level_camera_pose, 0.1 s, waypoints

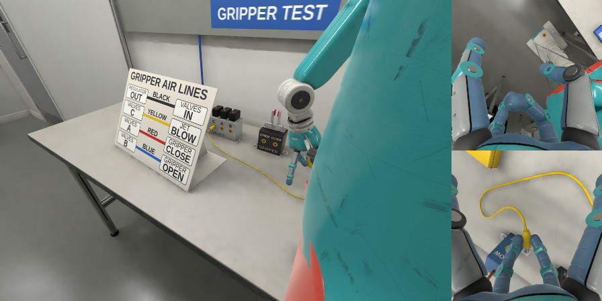R 244 340 412, 39 92 -4, -56 28 78, 96, tips 0 -95 109, 95 0 109, 0 15 127, -16 0 127. L -310 -194 56, 0 100 0, 54 0 84, 50, tips 0 32 123, 73 0 123, 0 -32 123, 17 0 79. Base. Head -57 35. Camera 411, 0 58 81, 100 0 0
R561585353539592496444528578096t500500500i500500500m500500500r500500500 L422452264500600500554500584050t500500500i500500500m500500500r500500500 B500500500 E500500

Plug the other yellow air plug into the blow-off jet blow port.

R564585354544589490461529587082t500499499i500500501m500493497r507500497 L422451264500600500554500584050 E502500
